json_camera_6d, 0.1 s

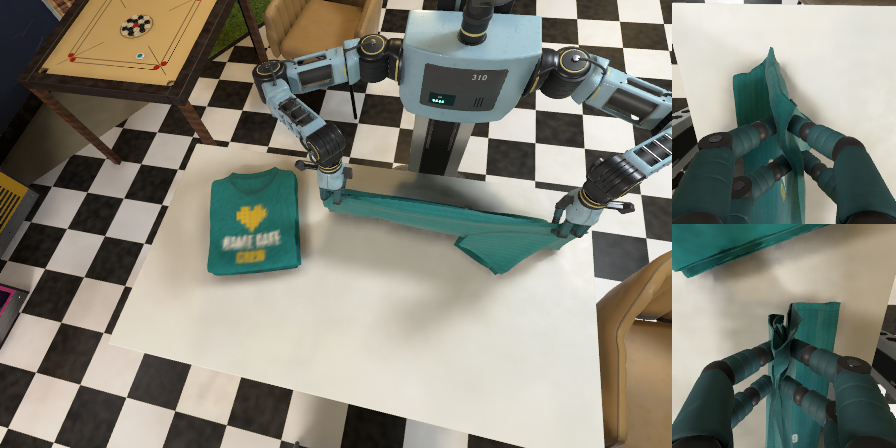R -2 -87 1007, 10 42 90, 21 -89 39, 0, tips 18 -7 130, 19 9 129, -19 2 126, -19 -17 128. L 558 1 905, 9 42 90, -21 89 -39, 0, tips 19 8 130, 19 -8 130, -19 5 127, -19 20 129. Base. Camera 1064, -10 -41 -91
{"right": {"position": [-0.002, -0.087, 1.007], "rotation": [-0.972, -0.157, 0.175, 0.215, -0.895, 0.392], "gripper": 0.000, "thumb": [0.018, -0.007, 0.130], "index": [0.019, 0.009, 0.129], "middle": [-0.019, 0.002, 0.126], "ring": [-0.019, -0.017, 0.128]}, "left": {"position": [0.558, 0.001, 0.905], "rotation": [0.973, 0.157, -0.172, -0.214, 0.894, -0.393], "gripper": 0.000, "thumb": [0.019, 0.008, 0.130], "index": [0.019, -0.008, 0.130], "middle": [-0.019, 0.005, 0.127], "ring": [-0.019, 0.020, 0.129]}, "base": [0.000, 0.000, 0.000]}

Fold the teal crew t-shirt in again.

{"right": {"position": [0.001, -0.120, 0.995], "rotation": [-0.972, -0.157, 0.175, 0.214, -0.898, 0.384], "gripper": 0.000, "thumb": [0.018, 0.021, 0.111], "index": [0.019, -0.030, 0.098], "middle": [-0.019, -0.027, 0.102], "ring": [-0.019, 0.016, 0.108]}, "left": {"position": [0.561, -0.032, 0.892], "rotation": [0.973, 0.157, -0.171, -0.213, 0.897, -0.387], "gripper": 0.000, "thumb": [0.019, -0.021, 0.111], "index": [0.019, 0.031, 0.099], "middle": [-0.019, 0.035, 0.098], "ring": [-0.019, -0.017, 0.107]}, "base": [0.000, 0.000, 0.000]}
